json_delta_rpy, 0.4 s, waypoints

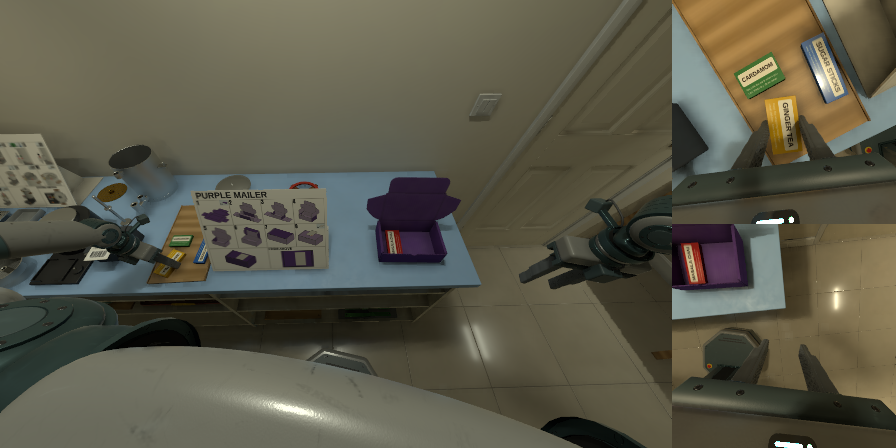R 435 -430 239, 7 0 -100, -1 -100 0, 56. L 357 686 23, 17 -2 -99, -11 -99 0, 53. Base. Head 12 54. Camera 125 16 766, 57 12 -81, 21 -98 0

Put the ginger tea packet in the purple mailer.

{"right": {"position": {"x": 0.2, "y": 0.2, "z": 0.0}}, "left": {"position": {"x": -3.9, "y": 0.1, "z": 35.2}, "grip": 0.33}, "base": {"forward": 0.0, "left": 0.1, "turn_left": 0.0}, "head": {"pan": -0.1, "tilt": -0.1}}
